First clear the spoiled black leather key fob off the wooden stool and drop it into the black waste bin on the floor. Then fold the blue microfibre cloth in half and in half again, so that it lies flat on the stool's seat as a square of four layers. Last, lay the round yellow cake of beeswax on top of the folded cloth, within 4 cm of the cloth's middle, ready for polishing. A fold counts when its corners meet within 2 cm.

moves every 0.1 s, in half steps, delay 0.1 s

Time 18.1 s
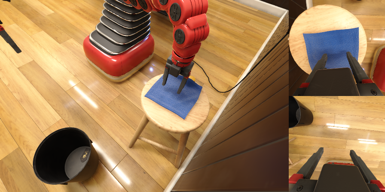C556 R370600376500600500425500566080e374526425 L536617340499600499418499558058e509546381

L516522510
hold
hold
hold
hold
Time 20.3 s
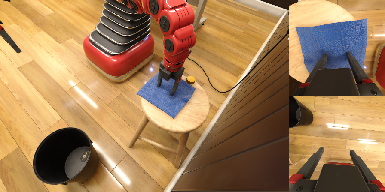C556 R370600376500600500425500566080e374526425 L528623343500600499423501563058e500549385

L476502523
hold
hold
hold
L498502505
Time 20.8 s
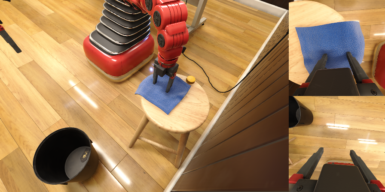C556 R370600376500600500425500566080e374526425 L525623346500600500424500564058e504553391

hold
hold
Le505508502
hold
hold
L505486497
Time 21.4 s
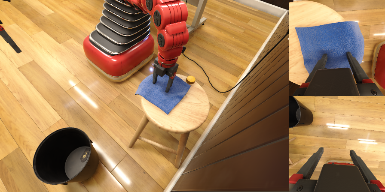C556 R371600376500600500425500566080e374526425 L524623346500600500424500564058e504553391

L514478493500500500496e512494485
L530472480e516488469
L546476467496500502495e518480452
L562486455496500505495e517460433
L566498448494500505500e527450426
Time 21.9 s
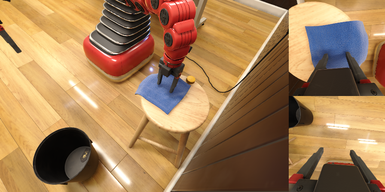C556 R370600376500600500425500566080e374526425 L531620341498600499423499564049e507550384

L562504450494500505495
L555506458
L543504469494502501495
L532500479
L519500488
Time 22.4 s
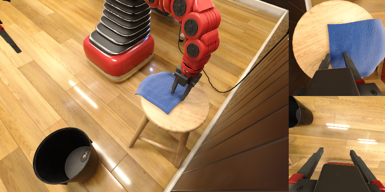C556 R370600376500600500425500566080e374526425 L542621332495600496424499565039e516540374

hold
hold
hold
L499498503500500500497
L499498503500500500497
hold
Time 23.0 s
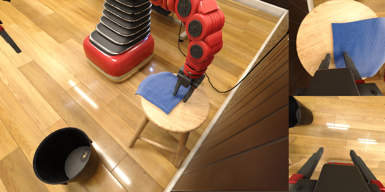C556 R371600376500600500425500566080e374526425 L543621332496600495424500565039e518539373

hold
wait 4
L497496504
hold
hold
hold
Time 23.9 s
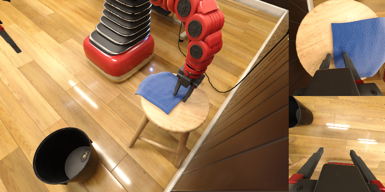C556 R370600376500600500425500566080e374526425 L543621332496600495424500565036e517539374

hold
L500500500498498501500
L502506499498496501500
L504510498
L502510499
L500508500
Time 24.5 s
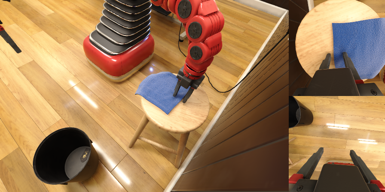C556 R370600376500600500425500566080e374526425 L543623331495600495423500564036e519539373

L499506503
L499504503499500498492
hold
L501502502500500500486
hold
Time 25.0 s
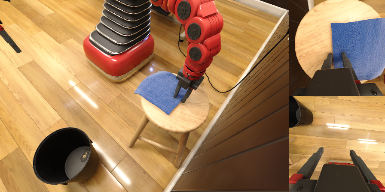C556 R370600376500600500425500566080e374526425 L543623331495600495423500564019e518540373

L501504502500500500491
hold
L499502503499500498495
L499502503499500498495
hold
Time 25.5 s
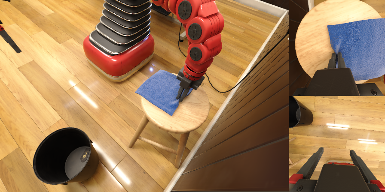C556 R370600376500600500425500566080e374526425 L543623331496600495423500563005e519539373

hold
L499504503
L499504503500500500490
hold
hold
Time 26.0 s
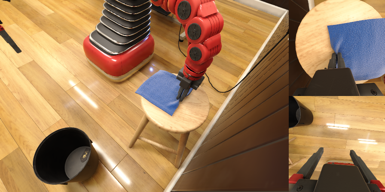C556 R370600376500600500425500566080e374526425 L543623331496600495423500563004e519539373

hold
L504488495496500497500
L512482489495502494500
L527482473487502484500
L539488462482500478500
L540492459479500477500
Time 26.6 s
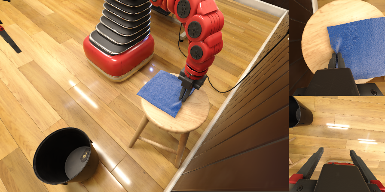C556 R371600376500600500425500566080e374526425 L547621327502599489423508564004e517541374

L535492464483500480500
L522496477488500486500
hold
hold
hold
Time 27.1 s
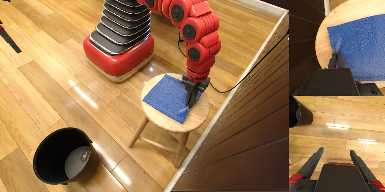C556 R370600376500600500425500566080e374526425 L552621322511598482425520562004e515544375

hold
L497494504492498493500
L495492507486496485500
L494486510480496474500e459582573
L494478510476496467500e468578586
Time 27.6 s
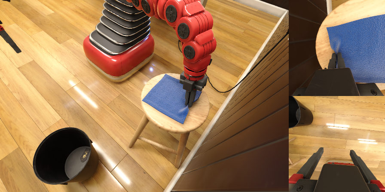C556 R370600376500600500425500566080e374526425 L551621323518595476425529559004e511553381

L492474506473498464500
L488472506471498461500
Re501500497 L480480510472500463500e504570599
L474484515470500464500
R499498503 L470488520470500464500
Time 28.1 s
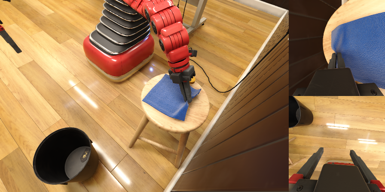C556 R371601376500600500425500566080e374526425 L548616325543581459436559550004e510567402

L467488524471500465500e486560579
Re503500496 L457492531477500473500
L450492539482500482500
L443496547
L438496550
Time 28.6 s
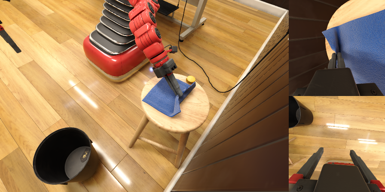C556 R370600376500600500425500566080e374526425 L539615332556565448448576539004e508576417

L437502552
R499498503 L439502552
R499498503 L448504543
L462508535
L476504519
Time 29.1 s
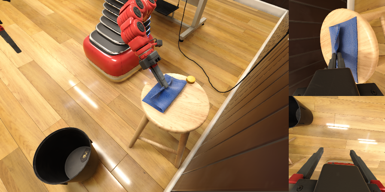C556 R370600376500600500425500566080e374526425 L527616342556564448449577539004e505579424

hold
hold
L499498503
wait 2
L501496502
L497496504
L489500510
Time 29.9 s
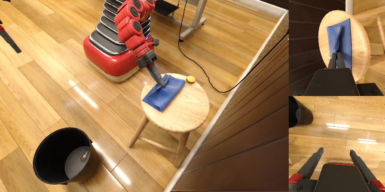C556 R370600376500600500425500566080e374526425 L525617343556564448448576539004e504579425

L481502516
L476502519
L480502517
hold
hold
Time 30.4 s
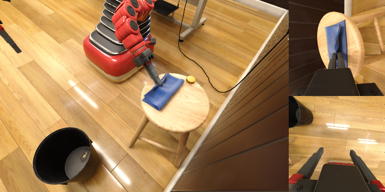C556 R370600376500600500425500566080e374526425 L522617346556564448449576539004e503580427

hold
L501496502499500498500
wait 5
L500498500
hold
hold
L501496502
hold
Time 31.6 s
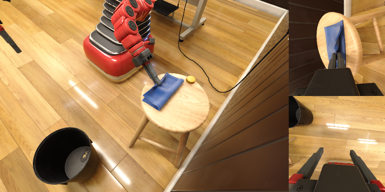C556 R370600376500600500425500566080e374526425 L522618346556564448449577539004e502580427

hold
hold
L500496500500500500515
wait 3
L499496503
L493486508
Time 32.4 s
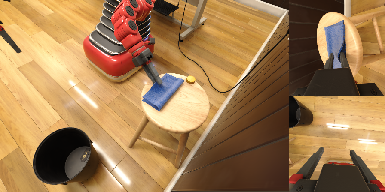C556 R370600376500600500425500566080e374526425 L522617346556564448449577539019e503580427

L486472516
L479464515497494504500
L480462508497484508503
L487470496494468519500
L494478483493452526506
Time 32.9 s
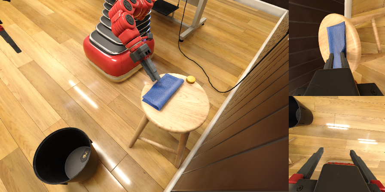C556 R370600376500600500425500566080e374526425 L518612348557565450445576536019e500578424

L499488476491442531500
L496494471490440534500e475462403
L497496468489438535500e493438407
L497494468489438535505e499426411
L499492467490436537500e488436416
